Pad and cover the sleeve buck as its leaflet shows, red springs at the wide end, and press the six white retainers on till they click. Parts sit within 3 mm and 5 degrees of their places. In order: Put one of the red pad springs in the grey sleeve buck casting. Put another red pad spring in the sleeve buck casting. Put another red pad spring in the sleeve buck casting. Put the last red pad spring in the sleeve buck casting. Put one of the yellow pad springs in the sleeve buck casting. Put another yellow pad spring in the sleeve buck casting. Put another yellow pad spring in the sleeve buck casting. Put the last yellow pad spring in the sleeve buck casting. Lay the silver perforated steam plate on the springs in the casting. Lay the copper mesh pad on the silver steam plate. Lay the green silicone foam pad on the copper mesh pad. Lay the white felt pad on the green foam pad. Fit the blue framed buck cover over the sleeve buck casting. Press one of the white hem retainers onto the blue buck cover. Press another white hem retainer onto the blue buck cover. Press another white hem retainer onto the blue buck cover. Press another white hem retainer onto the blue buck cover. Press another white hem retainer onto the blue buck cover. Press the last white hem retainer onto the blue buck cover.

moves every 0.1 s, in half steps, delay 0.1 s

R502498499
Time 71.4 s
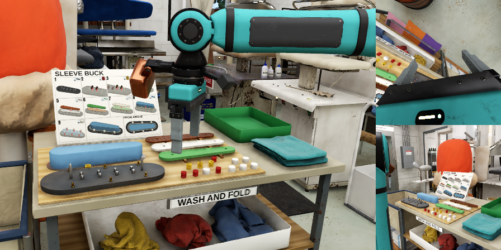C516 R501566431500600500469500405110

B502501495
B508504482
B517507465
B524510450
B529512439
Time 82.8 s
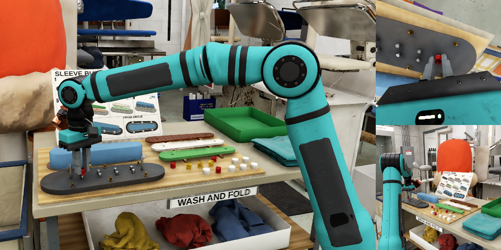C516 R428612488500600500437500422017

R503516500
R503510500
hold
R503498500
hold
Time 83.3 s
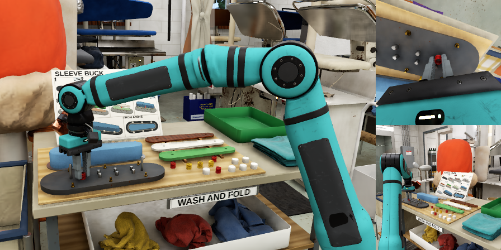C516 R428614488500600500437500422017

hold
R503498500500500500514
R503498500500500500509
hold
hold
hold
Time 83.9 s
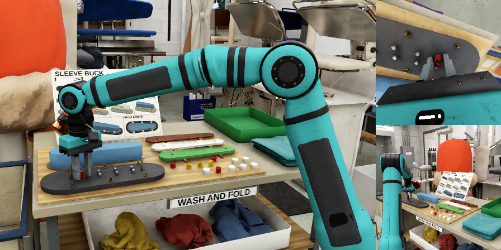C516 R428615488500600500437500422026

hold
R503492500
R503484500
R503464500
R504438502
R513426507500504500500
R528430516500508500500
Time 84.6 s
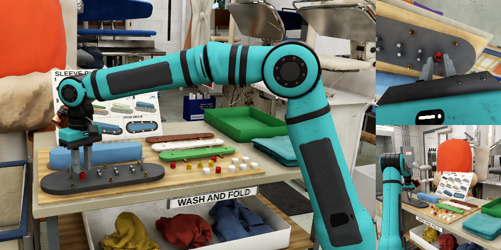C516 R429608488500600500437500422026

R554450528500516500500
R581472544500526500500
R608486560500532500500
R623494568500538500500
R629496573501540499500
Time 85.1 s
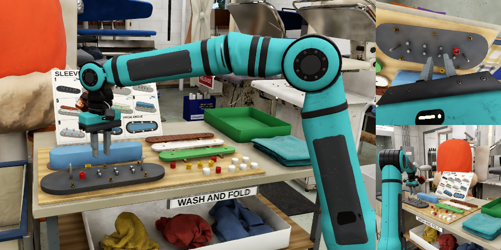C516 R446600498500600499424499435026

R632498573501540498500
R634498575501540498500
R634498576500540500500
R631506573500540500500
R625524571503538499500
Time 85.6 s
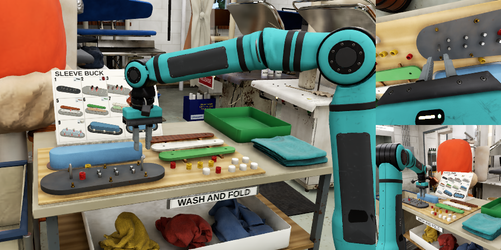C516 R471600512499600499409499459026

R611544562503534499500
R588564550503526499500
R561562533501518498500
R534550519500510498500
R517528508
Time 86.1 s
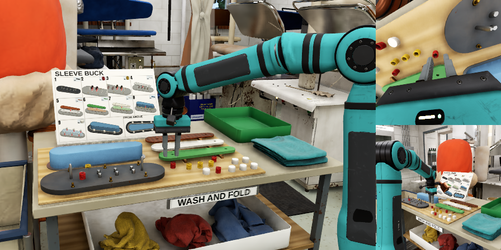C516 R491611523500600500402499479026

hold
hold
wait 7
R500500498
hold
hold
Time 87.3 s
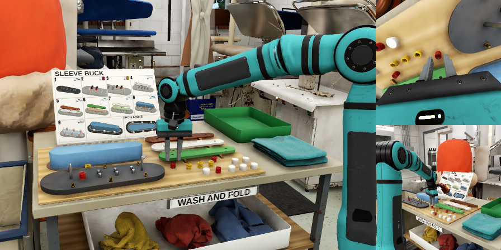C516 R492614524500600500402500480026

hold
R501508496
R501518496
R501526496
R502526498
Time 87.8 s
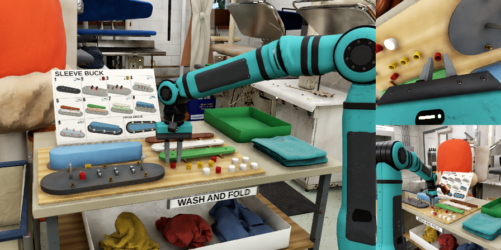C516 R492616524500600500402500480026

R502516498
R502508498500500500485
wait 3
R500498500500500500492
hold
R500496498
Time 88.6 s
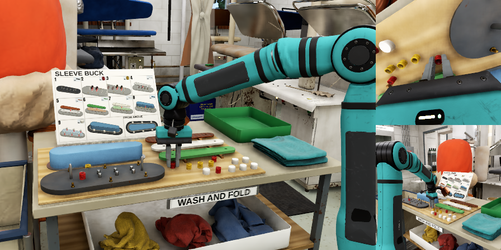C516 R492619524500600500402500480017

R502490498
R498478498
R487450493
R468424485
R439406471500502500500
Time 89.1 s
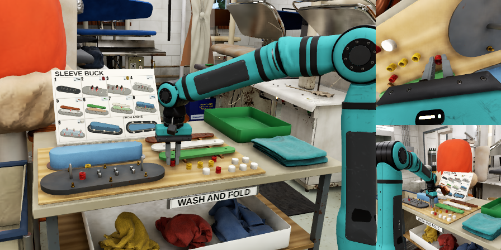C516 R492616523500600500402500480017

R411408457500504500500
R386432447500504500500
R371458439500504500500
R365488437500506502500
R363508435
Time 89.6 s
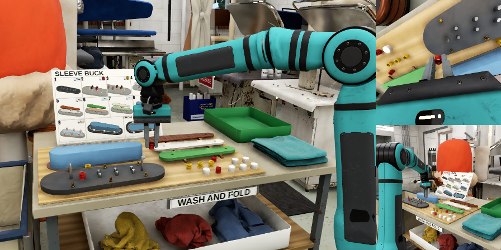C516 R472599515501600501402501482017

R363524434500506502500
R363532434
R366536438498506502500
R373536442
R396532452500504502500
